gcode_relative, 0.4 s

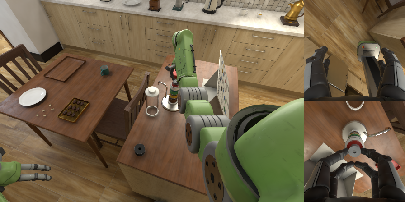R 610 -485 204, 0 -7 -100, 100 5 -1, 25, tips 19 -19 146, 18 21 146, -18 7 143, -18 -8 142. L 416 306 202, 0 0 -100, 0 -100 0, 126, tips 18 74 147, 18 -74 147, -18 -74 147, -18 74 147. Base. Head -28 50. Camera 103 -38 799, 57 -30 -77, -47 -88 0

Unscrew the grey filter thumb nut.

T1 G91 G1 X12.2 Y6.7 Z0.3 A0.1 B-0.3 C47.5 S9.9
